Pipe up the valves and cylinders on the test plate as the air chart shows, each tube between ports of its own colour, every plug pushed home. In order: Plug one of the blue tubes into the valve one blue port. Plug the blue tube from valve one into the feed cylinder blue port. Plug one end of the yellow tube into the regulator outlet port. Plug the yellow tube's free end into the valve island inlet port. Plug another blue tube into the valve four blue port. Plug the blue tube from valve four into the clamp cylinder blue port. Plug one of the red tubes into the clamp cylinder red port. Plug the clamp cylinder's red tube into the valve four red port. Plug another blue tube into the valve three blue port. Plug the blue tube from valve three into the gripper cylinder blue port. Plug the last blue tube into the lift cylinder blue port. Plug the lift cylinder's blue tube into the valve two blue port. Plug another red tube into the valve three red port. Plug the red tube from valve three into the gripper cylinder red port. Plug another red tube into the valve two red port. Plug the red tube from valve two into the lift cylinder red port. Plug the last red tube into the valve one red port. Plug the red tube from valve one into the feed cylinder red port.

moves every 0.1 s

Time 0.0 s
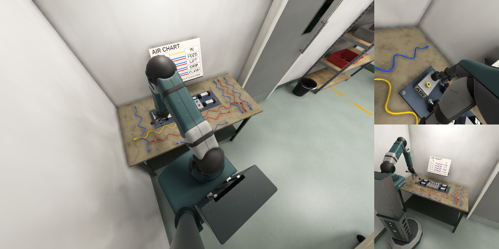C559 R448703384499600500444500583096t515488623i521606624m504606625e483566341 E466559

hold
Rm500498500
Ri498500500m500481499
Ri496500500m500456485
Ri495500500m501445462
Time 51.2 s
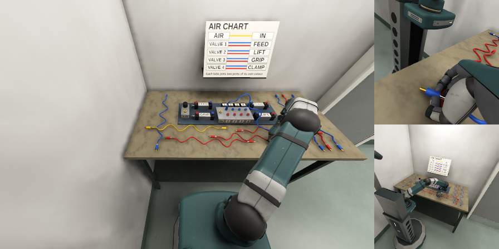C548 R633656351519592465406506465001t517534605i519557607m506544572e595576319 E500549

Rm500500497
Rt503521488m500500497
Rm500500497
Ri504480486m500500497
hold
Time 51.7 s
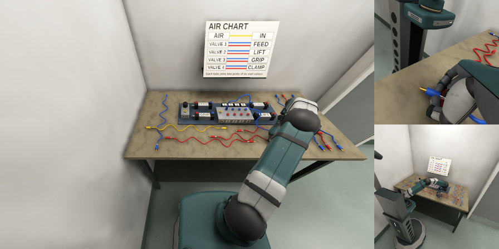C548 R633656351519592465406506465000t517535605i519557607m506544568e595576319 E500549

Rm500500497
R500496500
R500489500m500500497
R500481500
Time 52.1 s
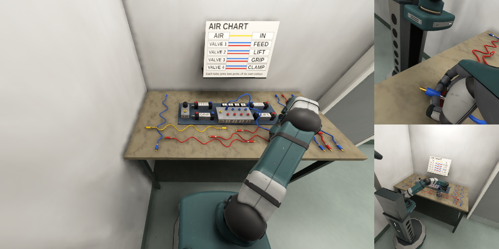C548 R633654351519592465406506465000t517535605i519557607m506544564e595575318 E500549

R500476500
R500476500m500501499
R500480500
R500487500
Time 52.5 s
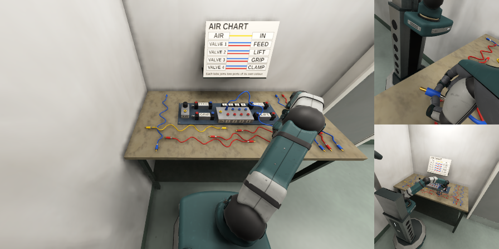C548 R633645351519592465406506465000t517535605i519557607m506545563e594572317 E500549

R500494500
hold
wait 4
R499500500
hold
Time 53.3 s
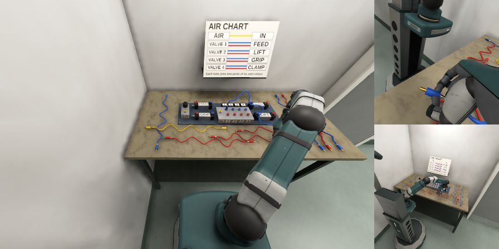C548 R633644351519592465406506465001t517535605i519557607m506545563e593571317 E500549

hold
hold
R495490504501500497500
R488481509503500493500
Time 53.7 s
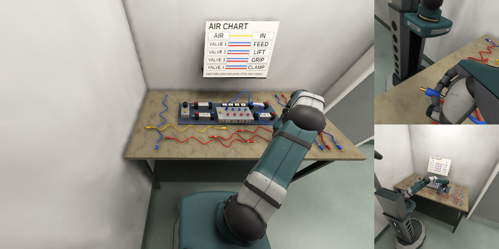C548 R632644351519592465406506465001t517535605i519557607m506545563e593570316 E500549

R475476518508500487500
R463477525512501482500
R456480531516502480500
R454484532519502481500
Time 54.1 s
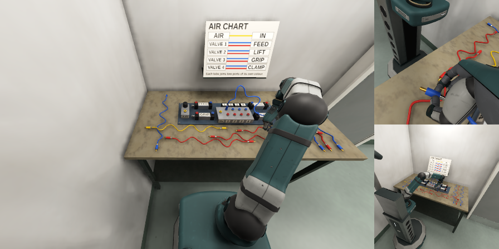C548 R621635360537590476410529469000t517535605i519557607m506545563e578555312 E500549

R455488533522503483500
R455489533523504485500
R455490533525504487500
R455492533526504490500
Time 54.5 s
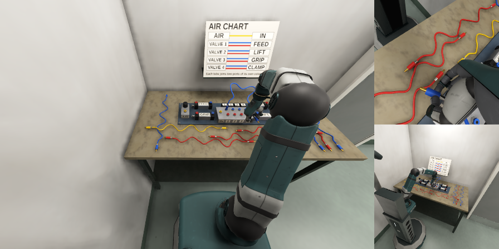C548 R600629377559581503420559489000t517535605i519557607m506545563e563544302 E500549

R454493534527505493500
R453493536528506496500
R452494537529506498500
R452495537529505501500
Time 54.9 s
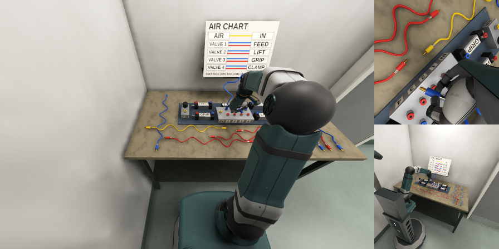C548 R585626390565572524424563516000t517535605i519557607m506545563e554538294 E500549

R451496537529505504500
R452497539530505507500
R453498539530505509500
R456500540529504511500
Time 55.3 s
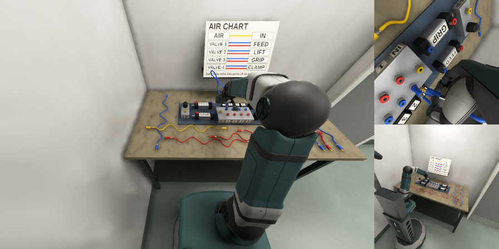C548 R564624408563560549423542548000t517535605i519557607m506545563e549537293 E500549

R459502540527503512500
R464505539525502512500
R472508536521502511500
R481511532516502509500
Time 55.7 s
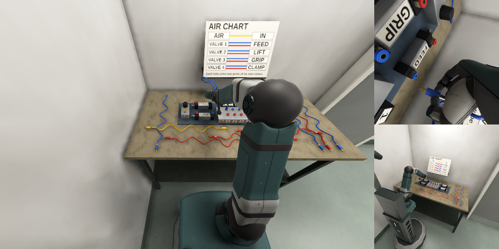C548 R550625424557551565421510561000t517535606i519557607m506545563e546542302 E500549

R492513525510501506500
R499513518506501503500
R501508510
hold
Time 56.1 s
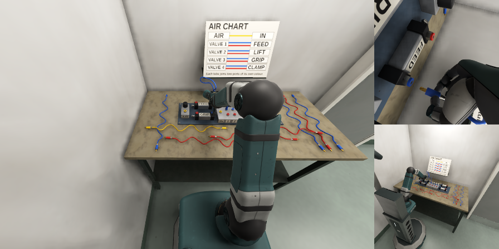C548 R548629432555547569422499563000t517535606i519557607m506545563e546547309 E500549

hold
R500500500
hold
R500503499
R498508497
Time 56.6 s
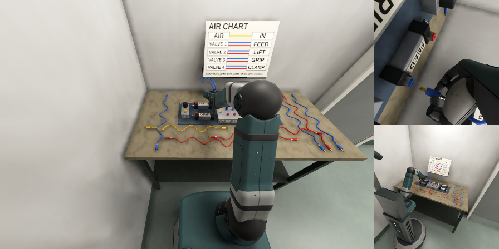C548 R548630432555547569422499562000t517535606i519557607m506545563e546547310 E500549

R498511497
R499512498
R500510498
R500507498
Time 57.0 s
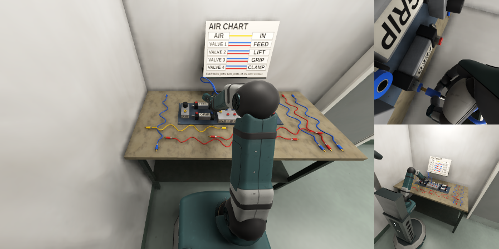C548 R548634431555547569422499562000t517535605i519557607m506545563e545548312 E500549

R500504498
hold
R500503499
hold
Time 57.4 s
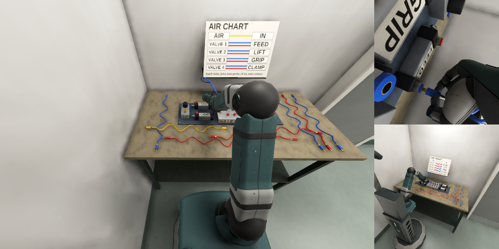C548 R548634430555547569422499562000t517535605i519557607m506545563e545548312 E500549

hold
hold
R501507499
R501511499
R501514499
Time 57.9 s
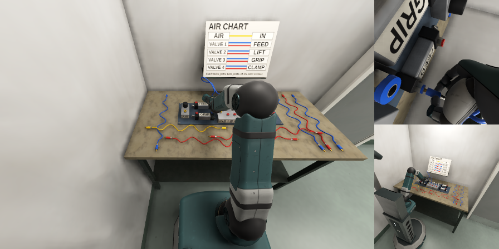C548 R548636431555547570422499562000t516536605i519557607m506545563e545549313 E500549

R501515499
R501514499
hold
hold
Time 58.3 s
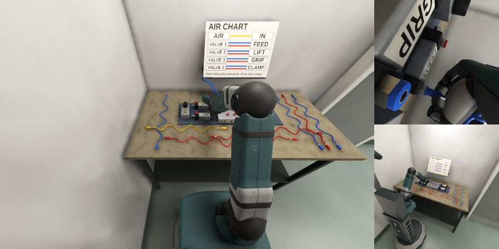C548 R548637431554546570422498562000t515536605i519557607m506545563e545549314 E500549

R501503500
R501498500
R501498500
hold
R500499500
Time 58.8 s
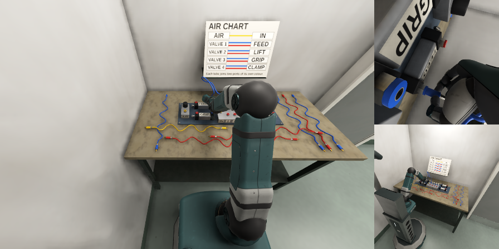C548 R548637430555547569422499562000t517535605i519557607m506545563e545549313 E500549

hold
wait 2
R501499500t501511494i502489494
R500499500t499500500i500499500
Rt500498500i500502500
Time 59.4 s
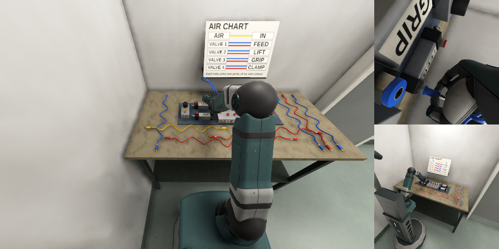C548 R548636430555547569422499562001t517535606i519557608m506545563e545549312 E500549

Rt500496500i500504500
Rt500493500i499507499m500499503
R501500500t500493500i499507499m500499506
Rt500496501i499504500
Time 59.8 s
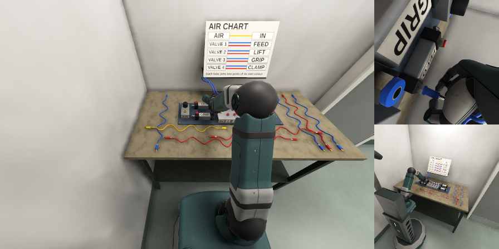C548 R548636430555547569422499562011t517528606i518564607m506544565e545549312 E500549

Rt500501500m500500506
Rm500500506
hold
R500501500m500500503
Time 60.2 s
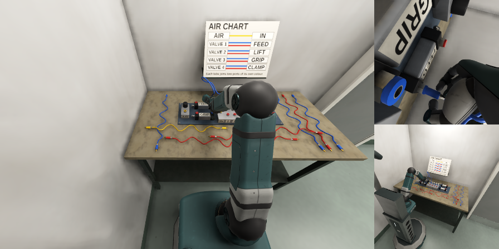C548 R548636430555547569422499562011t517529606i518565608m506543573e545549313 E500549

hold
Rm500500502
hold
hold
R494497493500499500500t501499500i500501500
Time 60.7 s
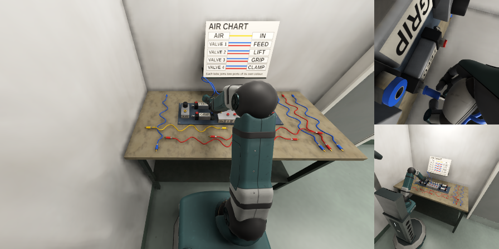C548 R548637430555547569422499562010t517529606i518565608m506543574e545549313 E500549

R488494485500498500500m499501501
R484487479500497500500
R483482477500497500500m500500499
R481481478499497501500
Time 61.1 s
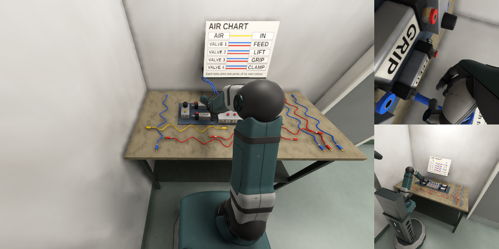C548 R542632423552547571419499559012t518528606i518566608m506544575e544544305 E500549

R478483478498498504500
R471489480494500511500
R462496481491502519500
R455502481488505524500
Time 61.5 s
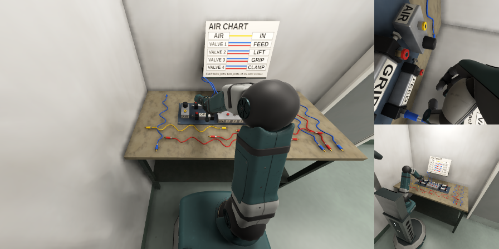C548 R530627414544559568420492559012t518528606i518566608m506543574e542539296 E500549

R451507481486507527500
R449508482485508528500
R448510482484509527500
R448510482484509526500
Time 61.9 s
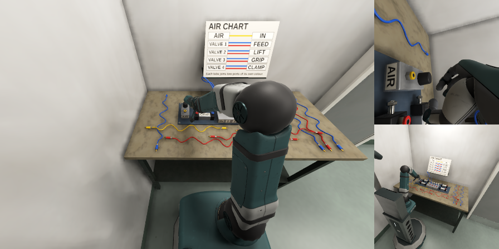C548 R512631407525581552431478569012t518528606i518566608m506543574e538539294 E500549

R448509482485510525500
R448509481485511525500
R447509481485511524500
R447509481485512523500
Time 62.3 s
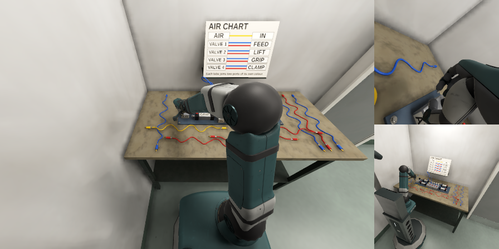C548 R491636399500595531451473583012t518528606i518566608m506543574e533540295 E500549

R447508480485512523500
R448508480485512522500
R448508480485512521500
R449509480485513521500
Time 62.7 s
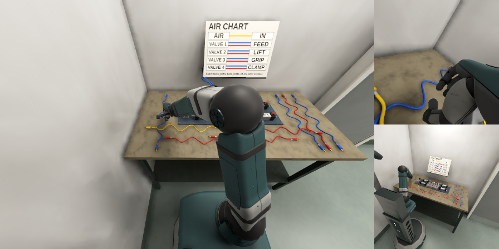C548 R469639390474596512474481595012t518528606i518566608m506543574e527542297 E500549

R451509480485513520500
R457511483487511517500
R464513486490509514500
R474515490493506510500
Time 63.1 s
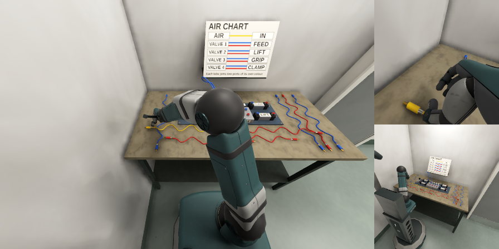C548 R450643383451587500494496600012t518528606i518566608m506543574e520545299 E500549

R484516494496503506500
R492511497
hold
hold
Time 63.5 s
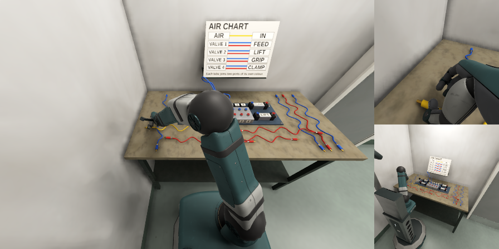C548 R444648381445583498498501600012t518528606i518566608m506543574e517547300 E500549

hold
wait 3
R501500499
hold
hold
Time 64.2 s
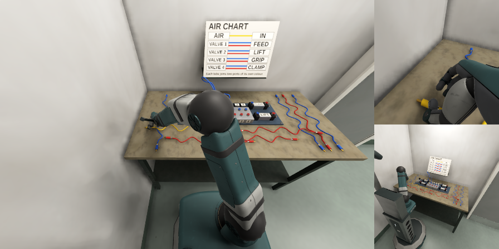C548 R444648380445583498498501600012t518528606i518566608m506543574e517547300 E500549

hold
R499507500
R498514500
R497518499
R497516499
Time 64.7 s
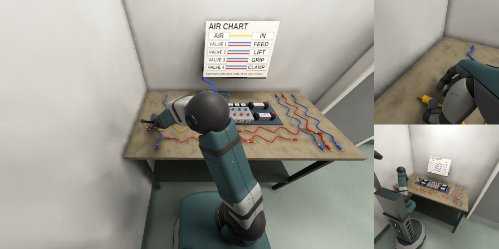C548 R443652380445583498498501600012t518528606i518566608m506543574e515549302 E500549

R498513499
R498510500500500500500
hold
hold
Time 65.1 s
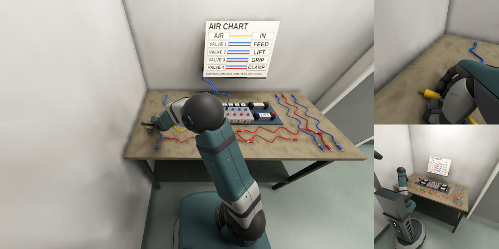C548 R442657380444583498497501600011t518528606i518566607m506543574e513551304 E500549

Rm500500501
hold
hold
Rt500505500i500495500
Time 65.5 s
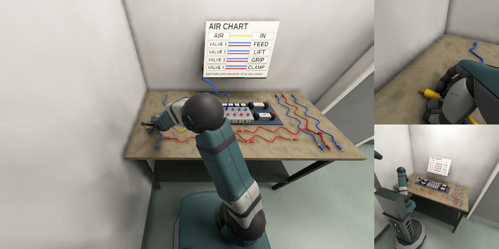C548 R442657380445583498497501600011t518528606i518566607m506543574e513551304 E500549

hold
hold
Rt499497500i500495500
hold
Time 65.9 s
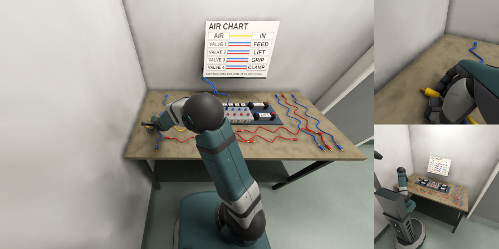C548 R442657380445583498497501600006t518532606i518561607m506543574e513551304 E500549

Ri501496500
Ri500496500
Ri500496501
Ri500496501
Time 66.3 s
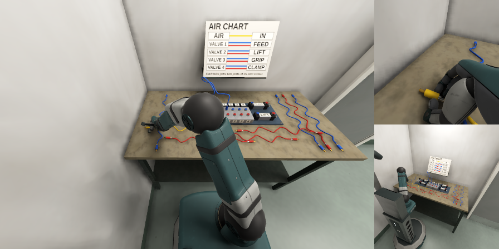C548 R442657380445583498497501600006t517529606i519556608m506543574e513551304 E500549

Ri500495500
Rt501504499i501497498m500500499
Rt501514495i502489493m500500497
Rt502522490i504483487
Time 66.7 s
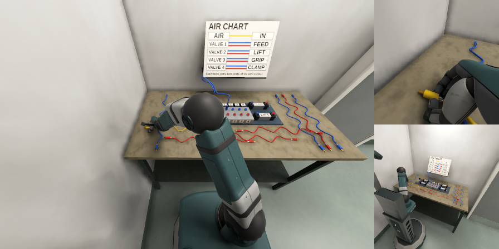C548 R443657380445583498497501600003t518531606i520554608m506543574e513551304 E500549

R500501500t502519491i503483488m500500497
Rt502519490i503481487m500500497
Rt502521488i504479485m500500497
Rt503522486i505477483m500500497
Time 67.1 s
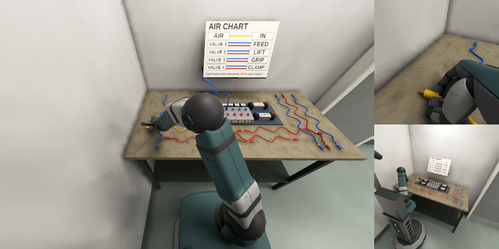C548 R442656380444583498497501600001t518533607i519555609m506544570e513551304 E500549

Rm500500497
Rm500500497
Rm500500497
R500499500
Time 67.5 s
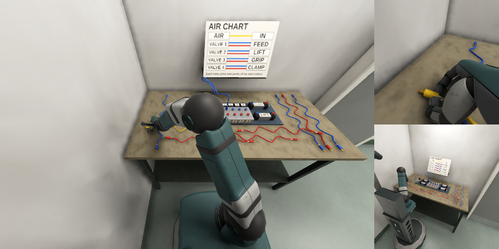C548 R443656380444583498497501600001t518533607i519555609m506544566e513551304 E500549

R500492500t503522485m500500497
R500483500t502521486i505478483m500501498
R500476500t502517489i504481486m500501498
R499475500t501513492i503484490m500501498
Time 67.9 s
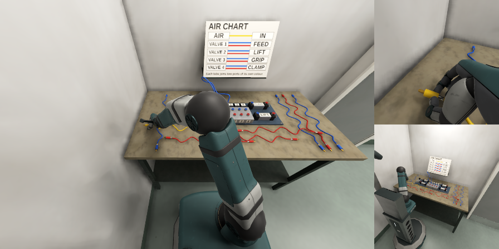C548 R443649380445583498497501600001t517534607i519555609m506545563e515549302 E500549

R499479500t501510494i502487492m500501498
R499485499
Ri502487492
R500498500
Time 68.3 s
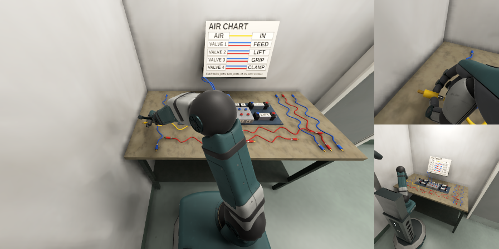C548 R442644380444583498497501600002t517533607i520555609m506545561e517546299 E500549

hold
hold
hold
R505490502503497496500
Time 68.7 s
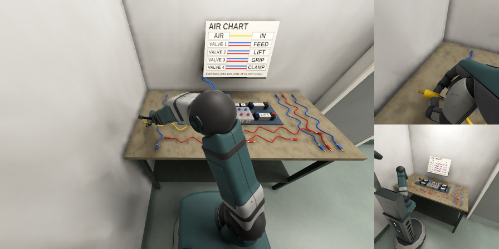C548 R443644380445583498497501600002t517533607i518555609m506545561e518546299 E500549

R512481505506493492500
R524479510512488486500m500500501
R533485514516484481500
R537489517518481477500
